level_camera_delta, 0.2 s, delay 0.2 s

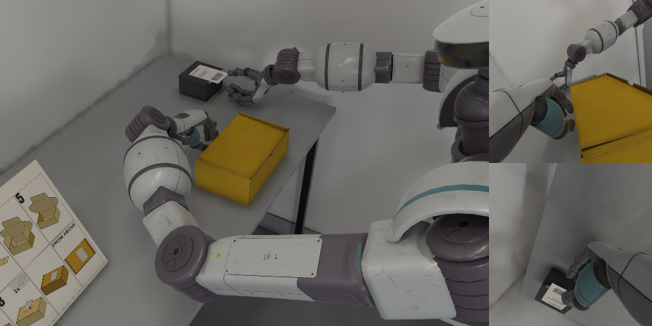R 0 932 1519, -84 10 53, 8 100 -5, 31, tips 22 32 154, 29 83 154, 6 84 155. L -69 930 1165, 35 91 20, -35 33 -88, 15, tips 20 -54 150, 30 -89 155, 6 -90 155. Base. Camera 1810, 3 65 76, 100 -4 0

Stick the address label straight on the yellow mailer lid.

R470500513501500500499t500500500i500501501m501499500 L500500500500500500499t500500500i500499500m500501500 B500500500
